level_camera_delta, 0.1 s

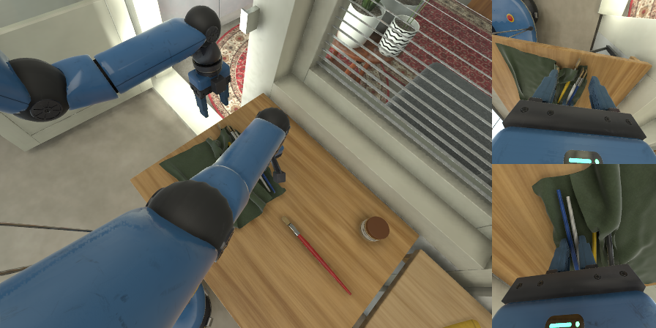R 99 661 308, 0 100 0, -85 0 -52, 21. L -36 567 453, 9 99 -11, 76 0 65, 60. Base. Camera 679, 9 90 43, 100 -9 0

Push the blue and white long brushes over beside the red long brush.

R499498500500500500493 L500500500500500500500
